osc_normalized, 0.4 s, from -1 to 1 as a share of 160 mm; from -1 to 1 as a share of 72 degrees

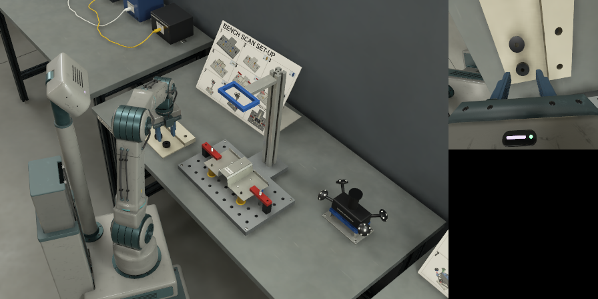R 253 374 61, 0 0 -100, 97 25 0, 46. Base. Camera 4 -1141 1504, 21 68 -70, 96 -28 2

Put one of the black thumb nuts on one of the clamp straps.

[-0.001, -0.002, -0.017, 0.000, -0.003, 0.076, 0.16, 0.000, 0.000, 0.000]
